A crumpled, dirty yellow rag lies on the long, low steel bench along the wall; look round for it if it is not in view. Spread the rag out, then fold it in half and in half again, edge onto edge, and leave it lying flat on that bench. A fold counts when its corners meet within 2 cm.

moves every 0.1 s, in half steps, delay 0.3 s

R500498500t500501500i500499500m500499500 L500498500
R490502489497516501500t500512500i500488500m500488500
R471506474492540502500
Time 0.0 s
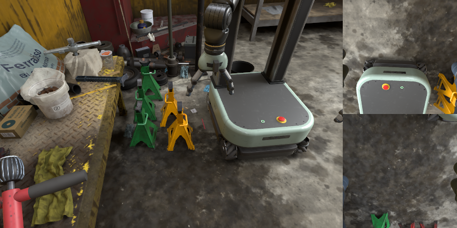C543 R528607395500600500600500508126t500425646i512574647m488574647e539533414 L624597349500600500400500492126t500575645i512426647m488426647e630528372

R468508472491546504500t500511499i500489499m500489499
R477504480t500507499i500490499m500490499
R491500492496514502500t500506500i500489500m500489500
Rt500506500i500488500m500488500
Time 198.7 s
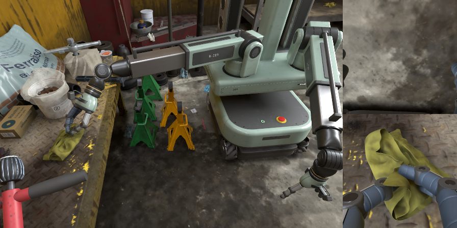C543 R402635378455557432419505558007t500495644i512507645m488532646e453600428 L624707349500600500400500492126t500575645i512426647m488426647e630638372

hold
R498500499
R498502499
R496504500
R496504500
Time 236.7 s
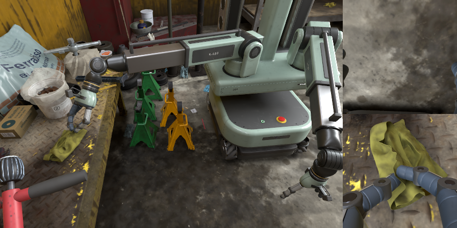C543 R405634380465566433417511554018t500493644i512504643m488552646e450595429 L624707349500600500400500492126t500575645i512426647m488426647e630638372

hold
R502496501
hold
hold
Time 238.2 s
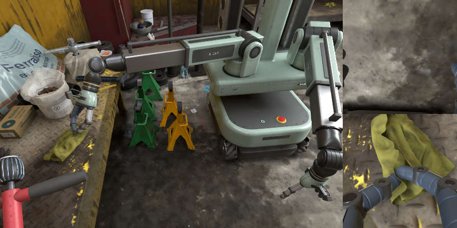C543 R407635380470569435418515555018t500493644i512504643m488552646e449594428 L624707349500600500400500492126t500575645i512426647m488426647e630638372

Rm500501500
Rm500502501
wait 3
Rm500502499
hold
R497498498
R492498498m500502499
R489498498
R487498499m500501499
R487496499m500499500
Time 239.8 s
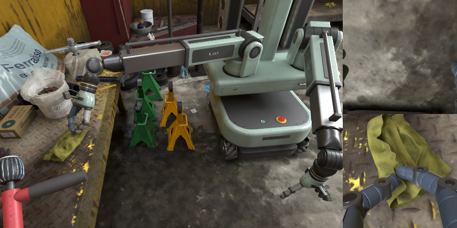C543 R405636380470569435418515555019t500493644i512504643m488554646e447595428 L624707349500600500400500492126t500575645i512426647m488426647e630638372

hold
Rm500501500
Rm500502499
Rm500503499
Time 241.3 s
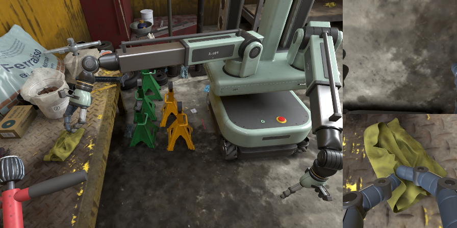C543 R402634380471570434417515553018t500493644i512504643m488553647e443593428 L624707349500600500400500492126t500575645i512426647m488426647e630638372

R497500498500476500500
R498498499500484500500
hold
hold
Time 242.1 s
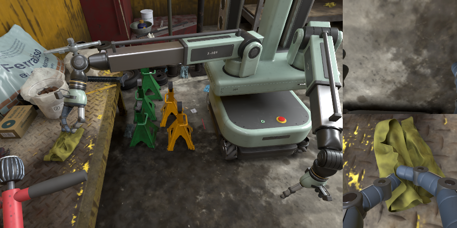C543 R401634379486569429407515533018t500493644i512504643m488553646e434593430 L624707349500600500400500492126t500575645i512426647m488426647e630638372

R506496506494534499500
R507496509494538499500
R508496507492540498500
R509494505492542498500
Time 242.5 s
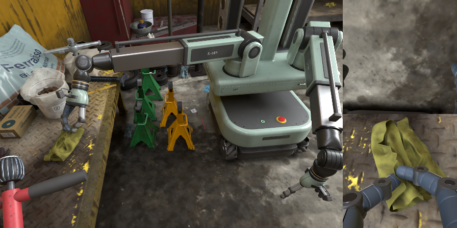C543 R401634380479568430411516542018t500493644i512504643m488553646e438594430 L624707349500600500400500492126t500575645i512426647m488426647e630638372

R510494503492542498500
R508496502492540498500
R508496502491540499500
R507496500491538499500
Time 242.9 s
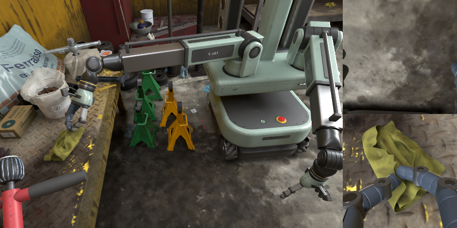C543 R402634381465566433423519560018t500493644i512504643m488553646e448595430 L624707349500600500400500492126t500575645i512426647m488426647e630638372

R508496498491536499500
R505496499494526499500
hold
hold
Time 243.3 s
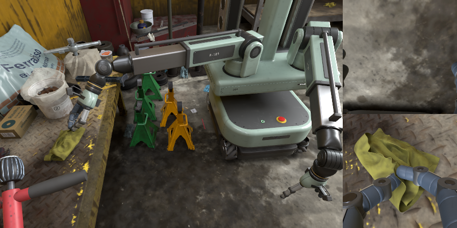C543 R403634382450563440439523575018t500493644i512504643m488553646e457596427 L624707349500600500400500492126t500575645i512426647m488426647e630638372

hold
hold
Rm500493500
hold
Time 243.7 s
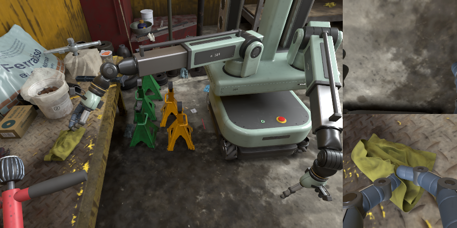C543 R403633382444562444448526581018t500493644i512504643m488553646e460597425 L624707349500600500400500492126t500575645i512426647m488426647e630638372

Rm500493500
Rm500493500
hold
hold
hold
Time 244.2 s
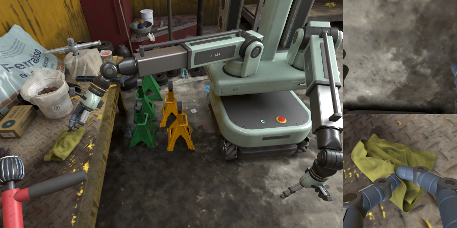C543 R403633382444562444448526581015t500493644i512504643m488547646e460597425 L624707349500600500400500492126t500575645i512426647m488426647e630638372

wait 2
R504500498498504499500
R507500492498506499500
R509500489498504499500
R509498489498496499500
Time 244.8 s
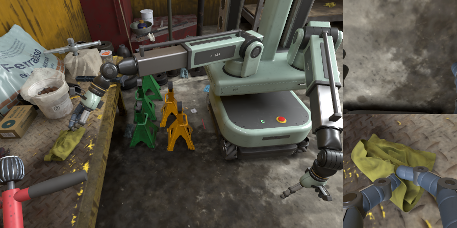C543 R403633382444562444448526581013t500493644i512504643m488542646e460597425 L624707349500600500400500492126t500575645i512426647m488426647e630638372

R505498491500488500500
R500498493504478500500
R495498497506472501500
R492498498505466503500
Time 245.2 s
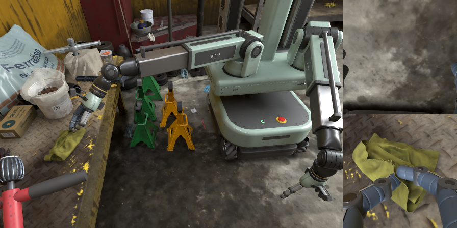C543 R404634380444561445449527582013t500493644i512504643m488542646e462597424 L624707349500600500400500492126t500575645i512426647m488426647e630638372

R490498501507462504500
R490500501507460504500
R487498502508462502500
R487498502506464501500
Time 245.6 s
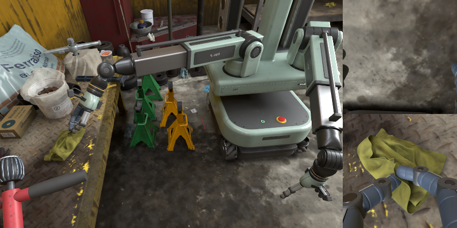C543 R404634379452563439438525574013t500493644i512504643m488542646e457597426 L624707349500600500400500492126t500575645i512426647m488426647e630638372

R486498501506466501500
R485498503505468503500
R485498503505470503500
R486498501505472503500
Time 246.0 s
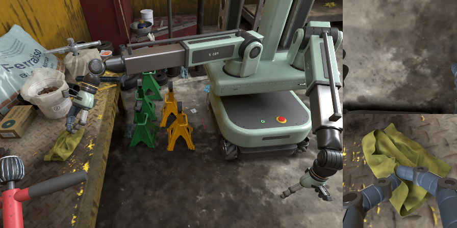C543 R402634379465565432423521560013t500493644i512504643m488542646e447596429 L624707349500600500400500492126t500575645i512426647m488426647e630638372

R489498503
R495496501502490501500
hold
hold
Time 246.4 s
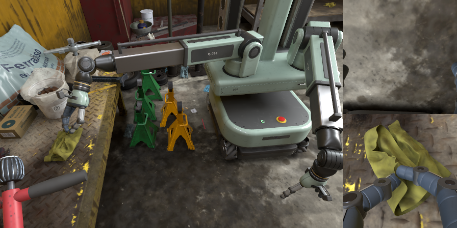C543 R400635379476567429413518546013t500493644i512504643m488542646e438595430 L624707349500600500400500492126t500575645i512426647m488426647e630638372

hold
R503496499501492510500
R504496498505484519500
R504496498507478527500
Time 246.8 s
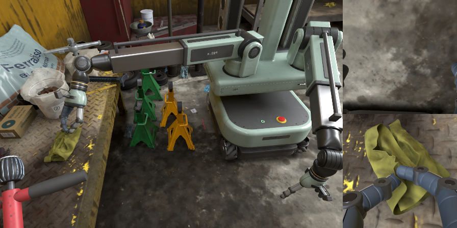C543 R399635380479567429411517542013t500493644i512504643m488542646e436595430 L624707349500600500400500492126t500575645i512426647m488426647e630638372

R502494497509476528500
R502494497507480523500
R501494498504486516500
hold
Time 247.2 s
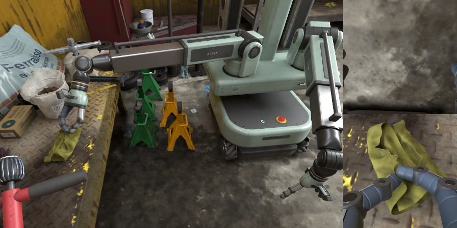C543 R400634379479567429406506534013t500493644i512504643m488542646e437595430 L624707349500600500400500492126t500575645i512426647m488426647e630638372

hold
hold
R502498501502500501500
hold
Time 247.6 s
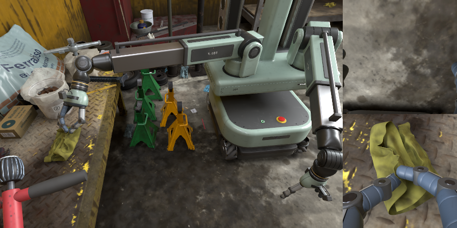C543 R400634379478567429404497527013t500493644i512504643m488542646e437594430 L624707349500600500400500492126t500575645i512426647m488426647e630638372

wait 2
Rm500507500
hold
Rm500507500
Rm500507500
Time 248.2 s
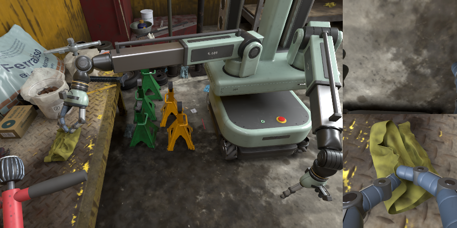C543 R400634379478567429404496526013t500493644i512504643m488542646e437594430 L624707349500600500400500492126t500575645i512426647m488426647e630638372

Rm500507499
Rm500506500
Rm500505500
hold
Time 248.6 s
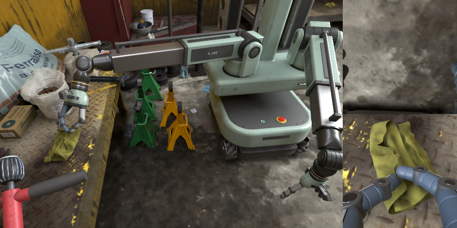C543 R400634379478567429404496526017t500493644i512504643m488550647e437594430 L624707349500600500400500492126t500575645i512426647m488426647e630638372

Rm500503500
Rm500503500
Rm500503500
Rm500503500
Rm500503500
hold
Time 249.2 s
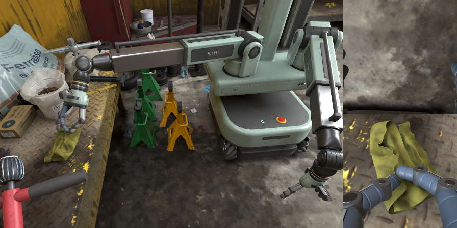C543 R400634379478567429404496526020t500493644i512504643m488557647e437594430 L624707349500600500400500492126t500575645i512426647m488426647e630638372

hold
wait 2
R500498496499504495500
R501500491495510488500
R502502489494514483500
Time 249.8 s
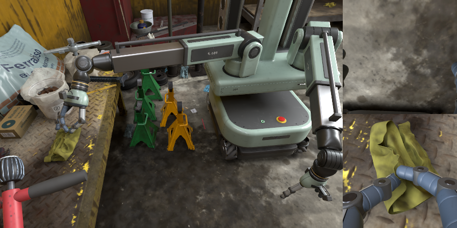C543 R400634379478567429404496526022t500493644i512504643m488561647e437594430 L624707349500600500400500492126t500575645i512426647m488426647e630638372

R501504491495516481500
R501502491496512484500
R501500494495510488500
hold
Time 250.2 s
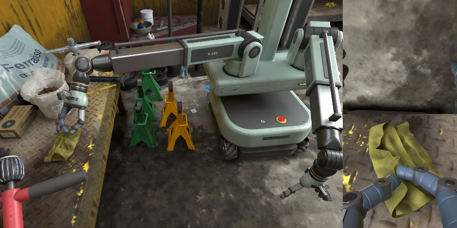C543 R400635378479567429405503532022t500493644i512504643m488561647e437595429 L624707349500600500400500492126t500575645i512426647m488426647e630638372

R501498498
hold
hold
hold
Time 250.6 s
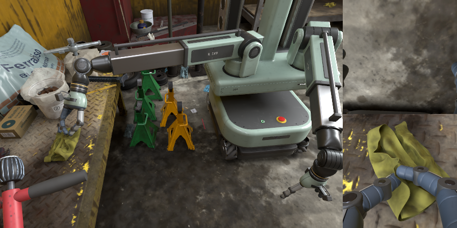C543 R400635377479567428408511537022t500493644i512504643m488561647e436595428 L624707349500600500400500492126t500575645i512426647m488426647e630638372

R504500498502498501500
R506502497
hold
R504500498500498500500
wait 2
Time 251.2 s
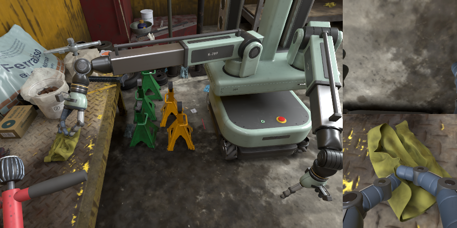C543 R400636377480567429407510536022t500493644i512504643m488561647e436596428 L624707349500600500400500492126t500575645i512426647m488426647e630638372

hold
Rm500494501
Rm500493501
Rm500493501
Rm500493501
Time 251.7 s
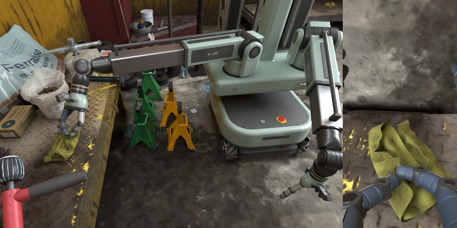C543 R400636376480567428407510535022t500493644i512504643m488561647e436596428 L624707349500600500400500492126t500575645i512426647m488426647e630638372

Rm500493501
Rm500493501
Rm500493500
Rm500493500
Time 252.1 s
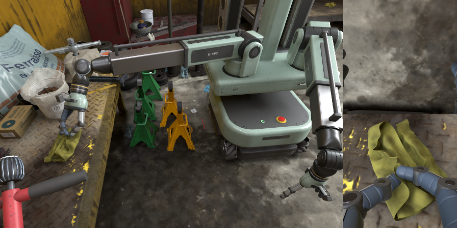C543 R400636376480567428407510535018t500493644i512504643m488552648e436596428 L624707349500600500400500492126t500575645i512426647m488426647e630638372

Rm500493500
Rm500494500
Rm500495501
Rm500495501
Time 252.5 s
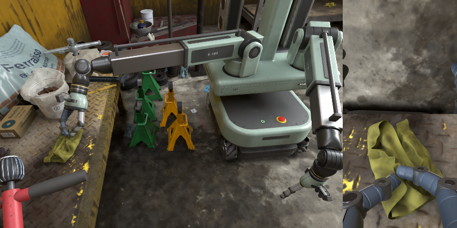C543 R400636376480567428407510535014t500493644i512504643m488544648e436596428 L624707349500600500400500492126t500575645i512426647m488426647e630638372

Rm500495501
Rm500495500
R500498500m500494500
R493500500499504502500m500494500
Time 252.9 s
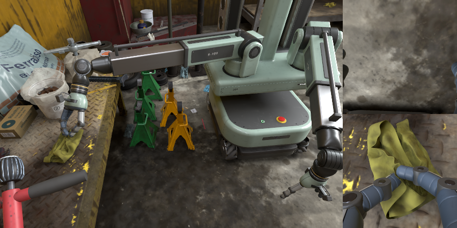C543 R400636376480567428407510535011t500493644i512504643m488538649e436596428 L624707349500600500400500492126t500575645i512426647m488426647e630638372

R485502503501506503500m500495500
R484502504501508503500m500495500
R486500504501510503500m500495500
R491500504502510504500m500495500
